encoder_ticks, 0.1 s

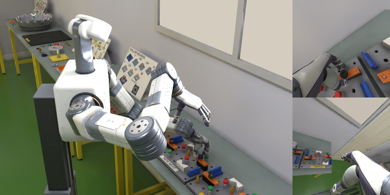R joints 108 50 -81 128 -103 93 -103, 460 -150 454, 0 0 -100, 100 0 0, 96, tips 15 -12 123, 21 106 124, 4 106 125, -13 107 122, -28 104 102. L joints 26 19 -43 93 -5 -89 75, 568 167 66, 2 0 -100, -81 -58 -2, 36, tips 15 -21 125, 23 -72 126, 6 -73 126, -10 -40 66, -21 -39 60. Torso joints 888. Base. Camera 295 -1302 1126, 0 90 -44, 100 0 -1
3277,2616,1124,3510,874,3106,879,96,15,-12,123,21,106,124,4,106,125,-13,107,122,-28,104,102,2342,2264,1564,3103,1986,1034,2897,36,15,-21,125,23,-72,126,6,-73,126,-10,-40,66,-21,-39,60,888,0,0,2048

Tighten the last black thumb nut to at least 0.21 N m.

3277,2616,1124,3510,874,3105,879,96,15,-12,123,21,106,124,4,106,125,-13,107,122,-28,104,102,2374,2130,1622,2972,1866,853,3104,37,15,-21,125,23,-72,126,6,-73,126,-10,-40,66,-22,-39,59,888,0,0,2048
